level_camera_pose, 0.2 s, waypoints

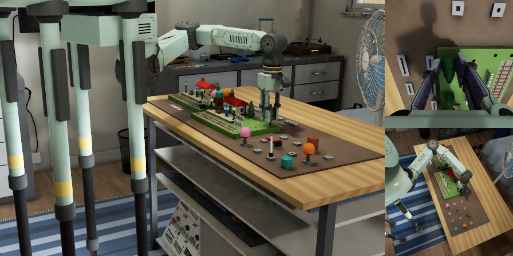R 269 416 1528, 0 100 0, -88 0 -47, 30. Base. Camera 478, 0 29 96, 100 0 0
R567604632500600500412500453030 B500500500

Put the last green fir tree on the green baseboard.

R567605632500600500412500453021
